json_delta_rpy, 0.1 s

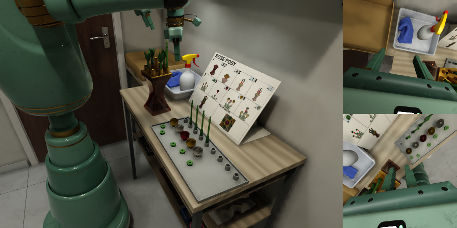R 475 -170 1116, 6 -7 -100, -59 -81 2, 24. L 566 262 1162, 38 -5 -93, -12 -99 0, 70. Base. Camera -7 -906 1393, 45 72 -53, 85 -52 1

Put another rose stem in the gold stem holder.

{"right": {"position": {"x": 2.7, "y": -14.1, "z": -17.4}, "rotation": {"roll": -0.5, "pitch": -0.9, "yaw": -2.3}}}
